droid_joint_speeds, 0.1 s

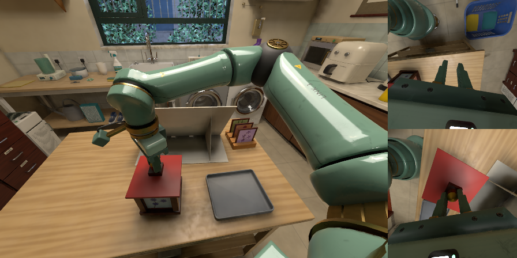R joints 121 26 -102 109 -103 98 -49, 441 -72 186, -1 0 -100, 98 18 -1, 25. L joints 128 75 -88 125 164 -137 63, 371 333 275, 1 -1 -100, 68 74 0, 24. Torso joints 255. Base. Head -31 38. Camera 175 -44 502, 68 -40 -62, -51 -86 0

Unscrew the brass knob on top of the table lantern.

[0.10, -0.03, -0.11, 0.00, 0.11, -0.11, -1.99, 1.00, 0.00, 0.00, 0.00, 0.00, 0.00, 0.00, 0.00, 0.79, 0.000, 0.000, 0.000, 0.00, 0.00, 0.00]
